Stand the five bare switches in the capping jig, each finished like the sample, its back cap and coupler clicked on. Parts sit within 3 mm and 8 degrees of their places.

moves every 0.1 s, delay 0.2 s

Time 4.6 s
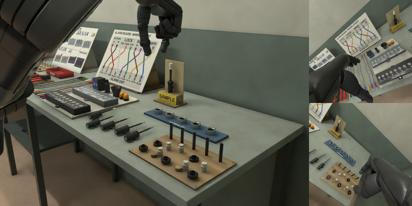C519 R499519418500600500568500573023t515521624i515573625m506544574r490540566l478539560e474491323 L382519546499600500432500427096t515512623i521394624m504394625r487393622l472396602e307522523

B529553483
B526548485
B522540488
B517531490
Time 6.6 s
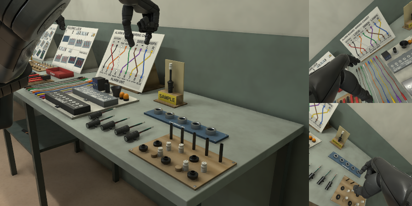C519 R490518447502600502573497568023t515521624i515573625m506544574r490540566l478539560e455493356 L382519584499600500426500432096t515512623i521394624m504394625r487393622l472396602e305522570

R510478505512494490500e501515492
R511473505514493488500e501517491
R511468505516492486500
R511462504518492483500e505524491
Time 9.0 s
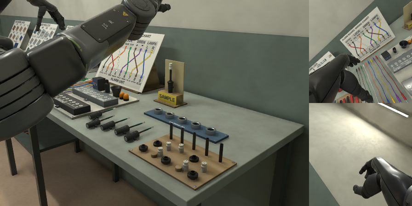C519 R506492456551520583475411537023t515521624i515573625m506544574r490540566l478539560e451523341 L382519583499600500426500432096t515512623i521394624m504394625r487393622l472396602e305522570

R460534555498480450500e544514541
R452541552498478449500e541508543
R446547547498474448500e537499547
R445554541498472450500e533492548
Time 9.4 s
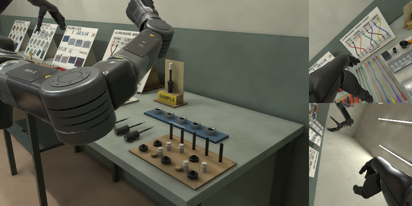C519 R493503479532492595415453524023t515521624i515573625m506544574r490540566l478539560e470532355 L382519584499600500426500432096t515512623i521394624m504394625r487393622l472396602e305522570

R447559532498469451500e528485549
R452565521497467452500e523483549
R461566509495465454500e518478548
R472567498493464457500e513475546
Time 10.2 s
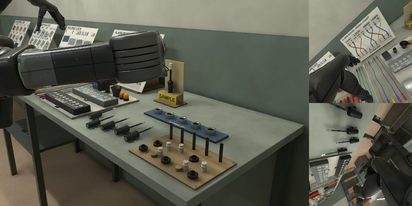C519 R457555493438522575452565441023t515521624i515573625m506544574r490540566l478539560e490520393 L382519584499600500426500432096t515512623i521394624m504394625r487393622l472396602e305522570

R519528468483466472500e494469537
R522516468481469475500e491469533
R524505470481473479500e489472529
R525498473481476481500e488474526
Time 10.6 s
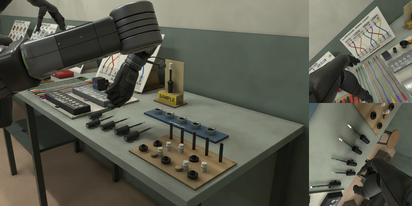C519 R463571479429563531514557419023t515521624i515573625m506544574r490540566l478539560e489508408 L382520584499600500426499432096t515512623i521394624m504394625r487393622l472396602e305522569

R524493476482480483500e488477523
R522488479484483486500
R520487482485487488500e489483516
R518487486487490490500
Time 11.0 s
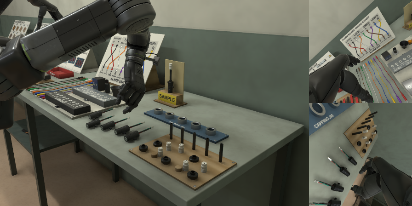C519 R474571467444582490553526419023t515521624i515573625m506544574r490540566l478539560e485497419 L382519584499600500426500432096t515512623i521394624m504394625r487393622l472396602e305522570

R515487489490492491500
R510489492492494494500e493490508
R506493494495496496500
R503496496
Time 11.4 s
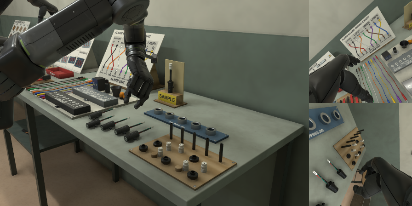C519 R482566461458585469566505425023t515521624i515573625m506544574r490540566l478539560e481491423 L382519584499600500426499432096t515512623i521394624m504394625r487393622l472396602e305523570

R501499497499500499500
hold
R500499499500500500500
R499499499
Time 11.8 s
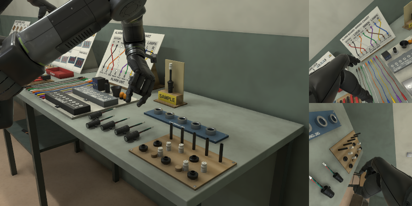C519 R483565460462585465567500426023t515521624i515573625m506544574r490540566l478539560e480489425 L382519584499600500426499432096t515512623i521394624m504394625r487393622l472396602e305522570

R499500499t500503500i500499500
R500507499499500501500i500498500
R501515499498500502500t501512498i502489498m500500498r500500498l500500498
R501526499498500503500t500501500i500498500m500499500r500500499l501500500
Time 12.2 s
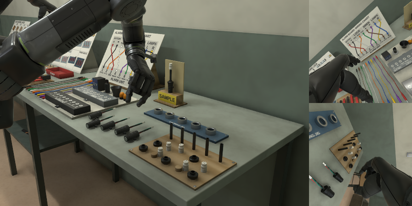C519 R483565460461585465568500426021t515522624i515572625m506544574r490540566l478539560e480489425 L382519584499600500426499432096t515512623i521394624m504394625r487393622l472396602e305522570

R501533499497499504500t500508499i500493499m500500499r500500499l501500499
R502534499497499503500t499495501i499504501m500500501r500500501l500500501
R502530499497500503500e504516514
R501522498498500502500
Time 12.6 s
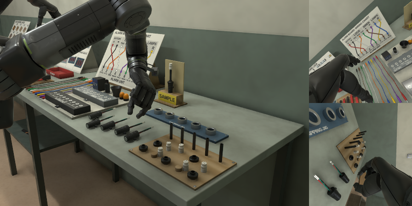C519 R484576460458582460568500427011t515529624i516566624m506543573r490540565l479539559e482496429 L382519584499600500426499432096t515512623i521394624m504394625r487393622l472396602e305522570

R501515498
R500507499500500501500
hold
R500499499
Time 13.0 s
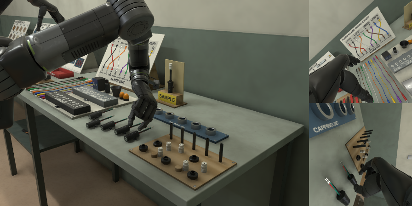C519 R484585459456579458568500427018t515524624i515570625m506543574r490540566l478539560e484501434 L382519584499600500426500432096t515512623i521394624m504394625r487393622l472396602e305522570

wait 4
R500499498
hold
hold
hold
R500503499
R500507499
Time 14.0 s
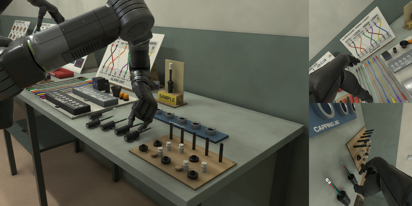C519 R484585459455579458568500427018t515524624i515570625m506543574r490540566l478539560e484502434 L382519584499600500426499432096t515512623i521394624m504394625r487393622l472396602e305522570

R500511499
R500512499
R500511499
R499507499
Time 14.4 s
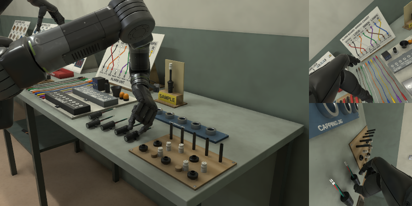C519 R484588459455579458568500427018t515524624i515570625m506543574r490540566l478539560e485503434 L382519584499600500426499432096t515512623i521394624m504394625r487393622l472396602e305522570

hold
hold
hold
Rt501506500i500496500
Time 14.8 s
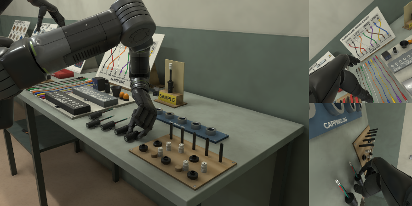C519 R484591459455579458568500427018t515524624i515570625m506543574r490540566l478539560e485506435 L382519584499600500426499432096t515512623i521394624m504394625r487393622l472396602e305522570

hold
Rt500505500
Rt500504500i500496500
Rt500504500i500496500
Rt500504500i500496500
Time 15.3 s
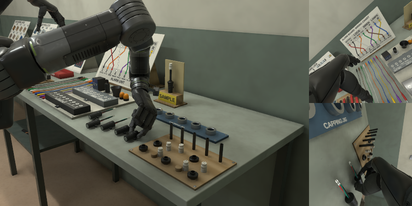C519 R484591459455579458568500427011t515529624i515566625m506543574r490540566l478539560e485505435 L382519584499600500426499432096t515512623i521394624m504394625r487393622l472396602e305522570

Rt501508498i501492498m500500499r500500499l501500499
Rt501517494i502483494m500500497r500500497l501500497
Rt502525490i504476490
Rm500500497r500500497l501500497
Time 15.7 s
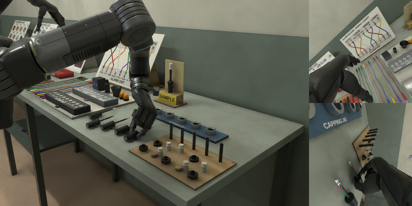C519 R484591459455579458568500427008t515531625i515564625m506543573r490540566l479539559e485505435 L382519584499600500426499432096t515512623i521394624m504394625r487393622l472396602e305522570

Rt502525491i504476491m500500497r500500497l501501497
R500498499m500500497
R500491499t502525490m500500497r500500497l500500498
R501481499m500500497r500501497l500500498
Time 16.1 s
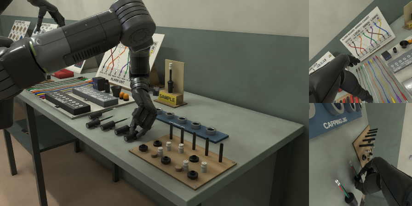C519 R484591459455579458568500427007t515532624i515563625m506544569r490540561l479540555e485505435 L382519584499600500426499432096t515512623i521394624m504394625r487393622l472396602e305522570

R503469499502500497500
R506463500504500495500m500500497r500501498l500501498
R510469501508500492500e494477484
R514480501510500489500
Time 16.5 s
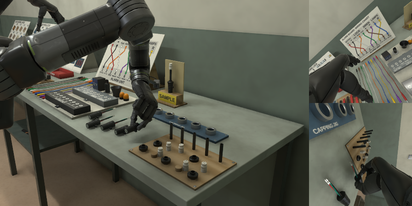C519 R485582460457581460568500427006t515533624i515564625m506544566r490541558l479540553e484502433 L382519584499600500426499432096t515512623i521394624m504394625r487393622l472396602e305522570

R516487501511501487500m500501498r500501499l500501499
R516489501511501487500
R516489502511501487500
R516488502512500487500r499501499e500496479
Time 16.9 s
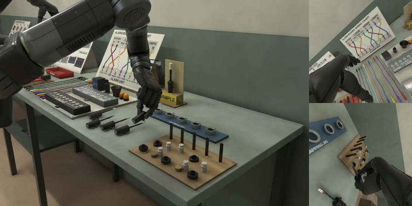C519 R491575461470591472567499426007t515533624i515564625m506544563r490541557l478541552e482494426 L382519584499600500426499432096t515512623i521394624m504394625r487393622l472396602e305522569

R516488501512500487500e502501477
R515488502512501487500
R515488502512501487500
R515489502511500487500e502502482
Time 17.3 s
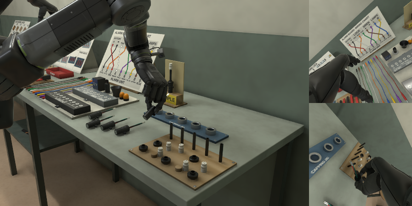C519 R498571463488599488567499426007t515533624i515564625m506545563r490542556l478542551e482492417 L382520584499600500426499432096t515512623i521394624m504394625r487393622l472396602e305522570

R515490502511500487500e505509480
R515490502512501487500
R515490502512501487500e504508483
R515489502512501487500e504511483
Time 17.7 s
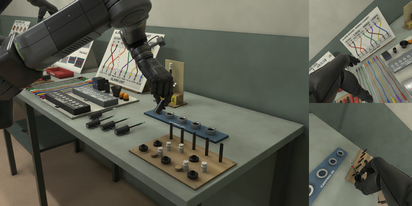C519 R505567465506600504566499425007t515533624i515564625m506545563r490542556l478542551e483493409 L382519584499600500426499432096t515512623i521394624m504394625r487393622l472396602e305522570

R515491501511501487500
R517494500511500487500
R522494499512500487500e505515481
R526498495512501487500e507523478
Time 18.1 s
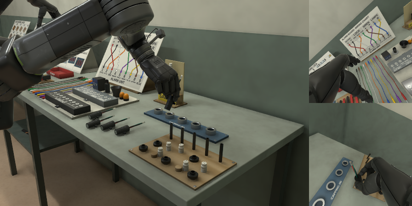C519 R513563466525595520565499424007t515533624i515564625m506545563r490542556l478542551e484497402 L382520584499600500426499432096t515512623i521394624m504394625r487393622l472396602e305523570

R530501491512501487500e506528476
R533504490511500487500e505532475
R534503490511500487500e504532476
R533504490512501487500
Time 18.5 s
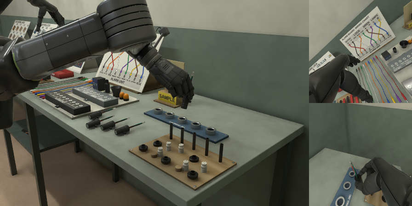C519 R525563465542584534564500423007t515533624i515564625m506545563r490542556l478542551e486504394 L382520584499600500426499432096t515512623i521394624m504394625r487393622l472396602e305522570

R531508490512501487500
R528517492510501488500
R519523495506500493500
R508528498503500497500
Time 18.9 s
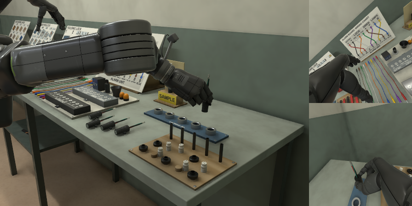C519 R539565462556569546563500423007t515533624i515564625m506545563r490542556l478542551e487515385 L382519584499600500426500432096t515512623i521394624m504394625r487393622l472396602e304522569

R501523499
R498516500
R498508499
hold
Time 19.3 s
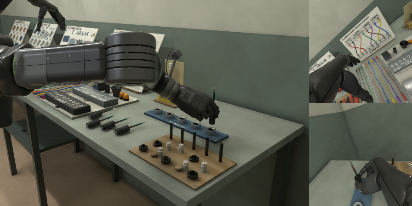C519 R543576461559564549563500423007t515533624i515564625m506545563r490542556l478542551e488520385 L382519584499600500426499432096t515512623i521394624m504394625r487393622l472396602e305522569

hold
R500499500
hold
Rt501524491i504475490
R499501500
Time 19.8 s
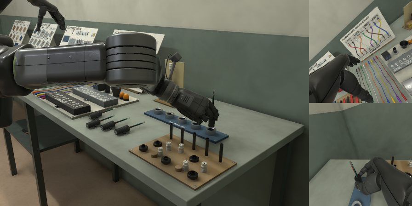C519 R543577461559564549563500423007t515533624i515564625m506545563r490542556l478542551e488521386 L382519584499600500426500432096t515512623i521394624m504394625r487393622l472396602e305522569

R499503500499500500500
R499505501
R499506501
R499506500
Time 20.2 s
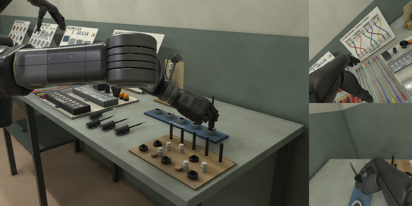C519 R543578461559565548563500423007t514533624i515564625m506545563r490542556l478542551e488521386 L382519584499600500426499432096t515512623i521394624m504394625r487393622l472396602e305522569

R499506499
R499506500
R499506500
R500504500
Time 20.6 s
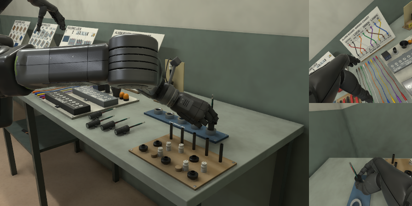C519 R543581462559565548563500423007t514532624i515564625m506545563r490542556l478542551e489522388 L382519584499600500426499432096t515512623i521394624m504394625r487393622l472396602e305522569

R500503499
R499502499
hold
hold
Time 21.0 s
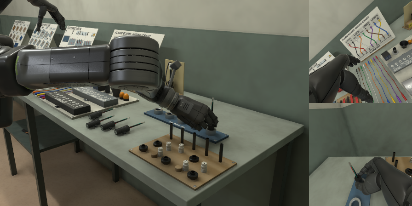C519 R543583462559565548563500423007t514532624i515564625m506545563r490542556l478542551e489523388 L382519584499600500426499432096t515512623i521394624m504394625r487393622l472396602e305522569

Rt504524491
hold
hold
Rt501512496i502487496
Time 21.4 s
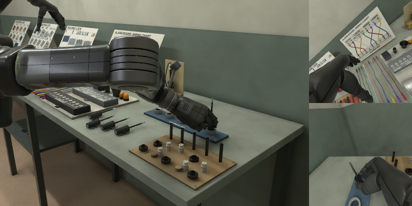C519 R543584462559565548563500423007t514533624i515564625m506545563r490542556l478542551e489523388 L382519584499600500426499432096t515512623i521394624m504394625r487393622l472396602e305522569

Rt499500500i499500500
Rt499499500i500501500
Rt499499500i500501500
Rt499498500i500501500
Rt500497500i500502500
Rt500492500i500506500m500499504r500500503l500499501
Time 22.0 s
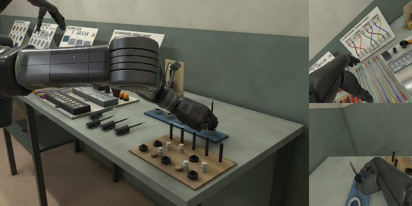C519 R543584462559565548563500423010t514531624i515566626m506545563r490542556l478542551e489523388 L382519584499600500426499432096t515512623i521394624m504394625r487393622l472396602e305522569

Rt501494500m500498507r500499504l501498505
Ri500503500m500499509r501497504l500499504
Ri500499500r500499505l500499503
Rm500501504r500499505l500500502
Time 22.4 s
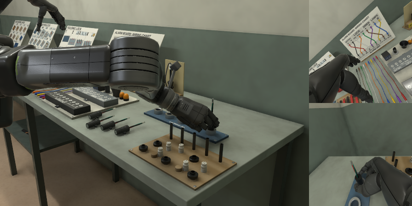C519 R543584462559565548563500423018t514524624i515571626m506543566r490542559l478540553e489523388 L382519584499600500426499432096t515512623i521394624m504394625r487393622l472396602e305522569

hold
Rm500500502l501500502
Rr500500502
Rr500500501l500500502
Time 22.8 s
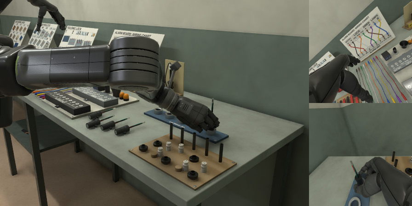C519 R543584462559565548563500423019t515523624i515570626m507543574r490540565l479540557e489523388 L382519584499600500426499432096t515512623i521394624m504394625r487393622l472396602e305522569

hold
Rl500500501
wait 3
R496491497
R493481495
R488468492499500501500
R484463491498500503500
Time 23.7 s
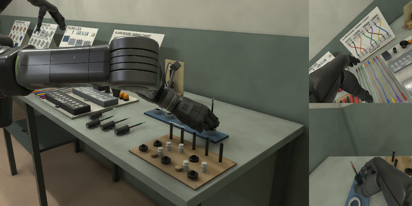C519 R542583462559565548563500423019t515523624i515570626m507543574r490540566l478540559e489523388 L382519584499600500426499432096t515512623i521394624m504394625r487393622l472396602e305522569

R480470496495500507500
R477482502491500511500
R476491506489500513500
R476493506488500513500
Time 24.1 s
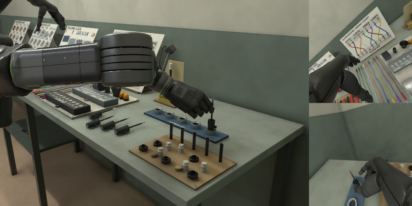C519 R536570459556569546563500423019t515523624i515570626m507543574r490540566l478540559e486520382 L382519584499600500426500432096t515512623i521394624m504394625r487393622l472396602e305522569

R475494506488500514500
R475494506489500514500e502484520
R475494505489501514500
R476493505489501514500
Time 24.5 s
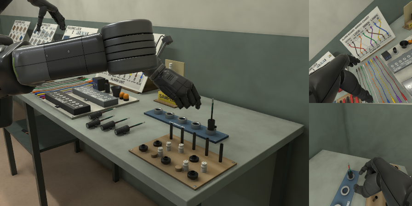C519 R526568461541585533563500423019t515523624i515570626m507543574r490540566l478540559e488514388 L382519584499600500426499432096t515512623i521394624m504394625r487393622l472396602e305522569

R476493506489500514500
R476494506489500514500
R475496505489500514500e499488523
R476498505489500514500e497485524
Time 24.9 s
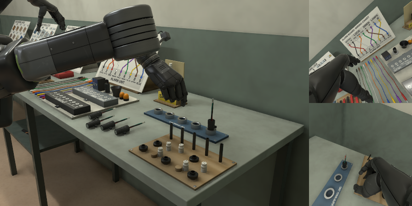C519 R515566463524595519563500422019t515523624i515570626m507543574r490540566l478540559e488509397 L382519584499600500426499432096t515512623i521394624m504394625r487393622l472396602e305522569

R477501506489500513500e496484526
R477503507489500513500e496484528
R476508505489500514500e496488529
R476510504489501514500
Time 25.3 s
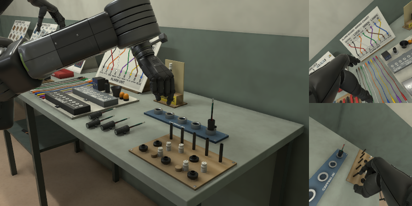C519 R504565465505600504563500422019t515523624i515570626m507543574r490540566l478540559e487503407 L382519584499600500426499432096t515512623i521394624m504394625r487393622l472396602e306523570

R476511504489500514500
R475510506489500514500e497499527
R474511506489500514500e494496530
R474510506490501513500
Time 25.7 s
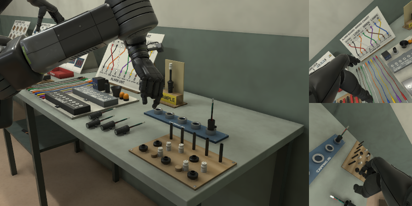C519 R494569467485598488562500422019t515523624i515570626m507543574r490540566l478540559e487501418 L382520584499600500426499432096t515512623i521394624m504394625r487393622l472396602e305522570

R474510506489500514500
R476512505489500514500
R479520503490500513500
R484527502492501511500e500520523
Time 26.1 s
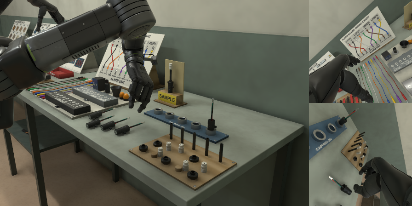C519 R482573470466590473562500421019t515523624i515570626m507543574r490540566l478540559e485502429 L382519584499600500426500432096t515512623i521394624m504394625r487393622l472396602e305522570

R491532500495500507500
R497532500497500504500
R500525498
R501516498
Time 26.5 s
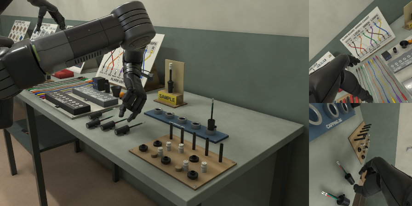C519 R475583471453580463562500421019t515523624i515570626m507543574r490540566l478540559e485509439 L382519584499600500426500432096t515512623i521394624m504394625r487393622l472396602e305522570

R501507498
hold
hold
Rt500503500i500496500
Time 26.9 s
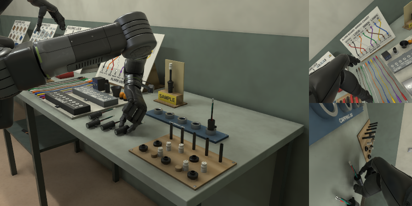C519 R475591470452579462562500421019t515523624i515570626m507543574r490540566l478540559e486515441 L382519584499600500426499432096t515512623i521394624m504394625r487393622l472396602e305522570

Rt500505500i500494500
Ri500494500
Rt500504500i500494500
Rt500504500i500494500
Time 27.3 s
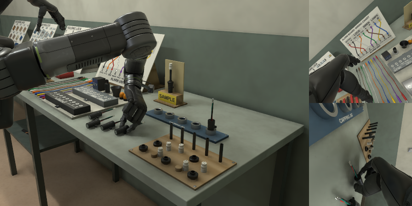C519 R475591471452579462562500421013t515527624i515566626m507543574r490540566l478540559e486514441 L382519584499600500426499432096t515512623i521394624m504394625r487393622l472396602e305522570

R500500499t500504500i501494500
Rt501508498i502491497m500500499r500500499
Rt502518494i503482493m500500497r500500497l501500498
Rt503526490i505475488
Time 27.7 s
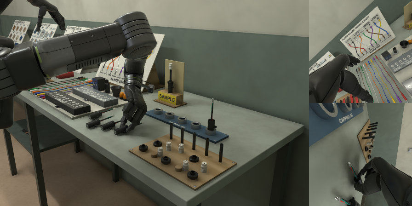C519 R475591471452579462562500421009t515529625i515562626m507543574r490540566l478540559e486514441 L382519584499600500426499432096t515512623i521394624m504394625r487393622l472396602e305522570

Ri504476490m500500497r500500497l501500497
Rt503526491i505475490m500500497r500500497
Rm500500497l500500498
Rm500500497r500500497l500500498
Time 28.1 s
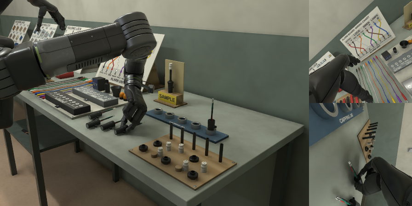C519 R475591471452579462562500421007t515530624i515561625m507543571r490540563l479540556e486515441 L382519584499600500426499432096t515512623i521394624m504394625r487393622l472396602e305522570

hold
Ri505475489m500500497r500501497l500501498
hold
Rm500500497r500501498l500501498
hold
Rm500501498r500501499l500501498
hold
